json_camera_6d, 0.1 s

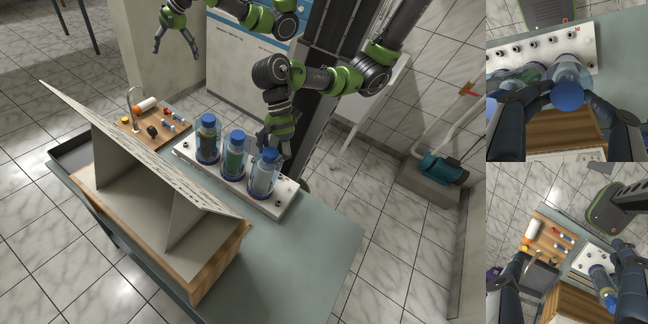R -248 -407 894, -12 64 76, 99 7 10, 126, tips 0 -75 145, 12 74 146, -12 74 146. L 82 -26 718, -12 64 76, 59 66 -46, 41, tips 0 31 145, 12 -27 147, -12 -27 146. Base. Camera 750, 12 -64 -76
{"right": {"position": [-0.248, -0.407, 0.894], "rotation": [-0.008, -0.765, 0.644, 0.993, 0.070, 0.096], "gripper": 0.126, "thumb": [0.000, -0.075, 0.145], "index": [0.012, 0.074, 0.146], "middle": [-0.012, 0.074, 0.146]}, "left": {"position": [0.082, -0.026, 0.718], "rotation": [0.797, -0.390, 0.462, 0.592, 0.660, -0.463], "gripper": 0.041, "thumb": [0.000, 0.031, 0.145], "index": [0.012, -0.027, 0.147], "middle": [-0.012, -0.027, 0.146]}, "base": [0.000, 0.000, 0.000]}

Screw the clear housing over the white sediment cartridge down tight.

{"right": {"position": [-0.248, -0.406, 0.894], "rotation": [-0.008, -0.766, 0.643, 0.993, 0.070, 0.096], "gripper": 0.126, "thumb": [0.000, -0.075, 0.145], "index": [0.012, 0.074, 0.146], "middle": [-0.012, 0.074, 0.146]}, "left": {"position": [0.082, -0.025, 0.718], "rotation": [0.913, -0.226, 0.340, 0.389, 0.733, -0.558], "gripper": 0.026, "thumb": [0.000, 0.015, 0.141], "index": [0.012, -0.014, 0.144], "middle": [-0.012, -0.015, 0.143]}, "base": [0.000, 0.000, 0.000]}
